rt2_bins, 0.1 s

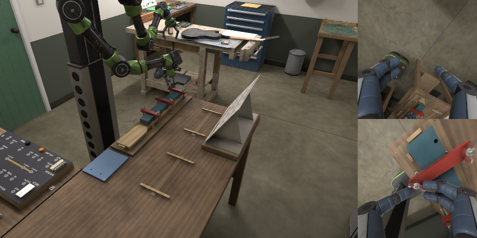R 332 256 970, 0 0 -100, 87 -50 0, 20, tips 0 -19 129, 12 18 131, -12 18 131. L 79 701 1147, 0 0 -100, 87 50 0, 71, tips 0 45 145, 12 -43 146, -12 -44 146. Base. Camera 1129 -1088 1787, -39 72 -57, 88 48 2

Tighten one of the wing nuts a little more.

0 128 128 127 128 128 128 214 128 128 128 128 128 128 128 128 128 128 128 128 128 128 128 111 128 128 128 128 128 128 128 128 128 128 128 128
